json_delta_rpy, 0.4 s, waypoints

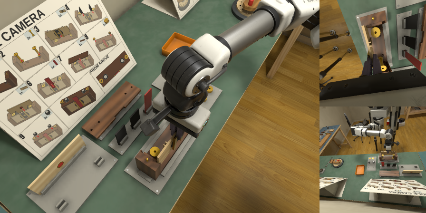R 569 225 101, 0 0 -100, 94 34 0, 4. Camera 381 416 636, 43 -31 -85, -58 -81 1

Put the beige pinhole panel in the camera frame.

{"arm": {"position": {"x": -0.5, "y": -0.4, "z": -25.2}, "grip": 0.00}}
